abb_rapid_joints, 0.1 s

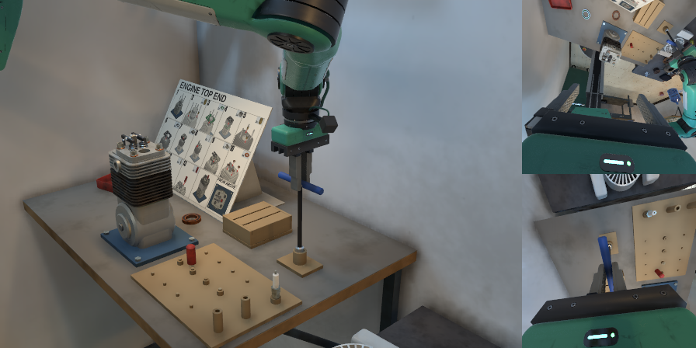R joints 63 68 -92 100 73 -65 -40, 507 -435 180, 0 -1 -100, -97 24 -1, 13. L joints 112 -3 -119 51 -27 103 -135, 603 -61 559, -55 -7 -83, -1 -100 9, 110. Torso joints 819. Base. Camera -347 -987 610, 74 56 -38, 60 -80 -1
T_ROB_R: MoveAbsJ [62.6,67.6,-92.1,100.0,72.9,-65.1,-39.6], vmax, fine, tool0;
T_ROB_R: g_MoveTo 12.8;
T_ROB_L: MoveAbsJ [111.8,-3.3,-118.9,50.5,-27.1,103.0,-135.0], vmax, fine, tool0;
T_ROB_L: g_MoveTo 110.0;
Set_torso [819.2];
Set_base [0.0,0.0,0.0];

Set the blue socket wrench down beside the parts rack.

T_ROB_R: MoveAbsJ [62.1,67.5,-92.2,99.6,72.7,-64.5,-39.7], vmax, fine, tool0;
T_ROB_R: g_MoveTo 0.2;
T_ROB_L: MoveAbsJ [111.8,-3.3,-118.9,50.6,-27.1,102.9,-135.0], vmax, fine, tool0;
Set_base [0.1,0.1,0.0];
